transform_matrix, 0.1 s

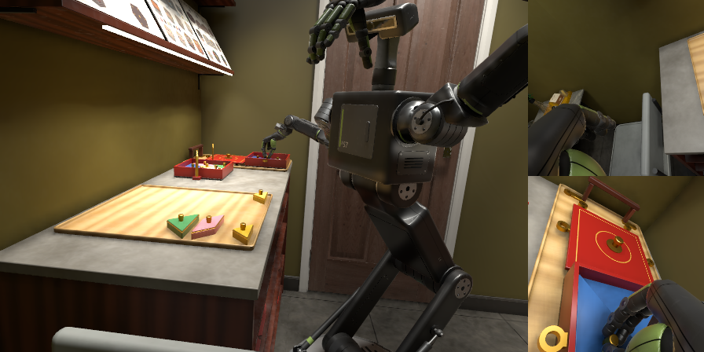R 22 -810 921, 8 -5 -100, 55 -83 9, 4, tips 15 39 123, 23 57 125, 6 57 125, -10 43 56, -22 42 51. L 340 253 1276, 0 0 -100, -100 0 0, 96, tips 15 12 123, 21 -106 124, 4 -106 125, -13 -107 122, -28 -104 102. Base. Camera 705 789 1196, -38 -90 -22, -93 38 4
right matrix: 0.834 0.545 0.083 0.022 0.550 -0.833 -0.055 -0.810 0.040 0.091 -0.995 0.921; gripper: 0.004; thumb: 0.015 0.039 0.123; index: 0.023 0.057 0.125; middle: 0.006 0.057 0.125; ring: -0.010 0.043 0.056; little: -0.022 0.042 0.051
left matrix: 0.001 -1.000 0.001 0.340 -1.000 -0.001 0.000 0.253 0.000 -0.001 -1.000 1.276; gripper: 0.096; thumb: 0.015 0.012 0.123; index: 0.021 -0.106 0.124; middle: 0.004 -0.106 0.125; ring: -0.013 -0.107 0.122; little: -0.028 -0.104 0.102
base: 0.000 0.000 0.000

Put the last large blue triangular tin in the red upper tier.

right matrix: 0.834 0.545 0.083 0.021 0.550 -0.834 -0.054 -0.810 0.040 0.091 -0.995 0.916; gripper: 0.000; thumb: 0.016 0.053 0.118; index: 0.022 0.051 0.123; middle: 0.006 0.051 0.122; ring: -0.011 0.043 0.056; little: -0.021 0.042 0.051
left matrix: 0.001 -1.000 -0.001 0.340 -1.000 -0.001 -0.001 0.253 0.001 0.001 -1.000 1.276
